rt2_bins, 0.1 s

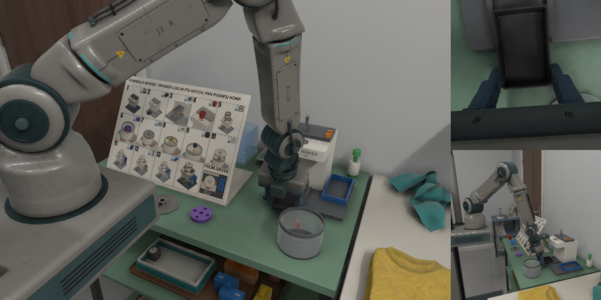R 456 -291 33, 28 0 -96, -1 -100 0, 59. Base. Camera -264 -489 582, 79 40 -47, 45 -89 0

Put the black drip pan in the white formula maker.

0 129 128 128 128 128 128 131 128 128 128
